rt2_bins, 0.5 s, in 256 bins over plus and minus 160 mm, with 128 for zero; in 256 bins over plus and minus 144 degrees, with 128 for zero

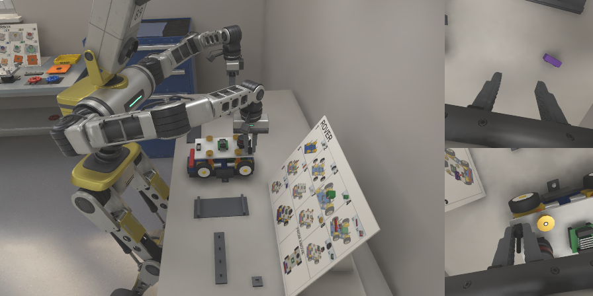R 476 61 113, 0 0 -100, -96 -26 0, 14. L 329 360 182, 0 1 -100, -32 95 1, 52. Base. Camera 665 -789 753, -26 76 -59, 95 30 -3

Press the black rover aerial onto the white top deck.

0 128 128 134 128 128 128 188 128 128 128 128 128 128 135 128 128 128
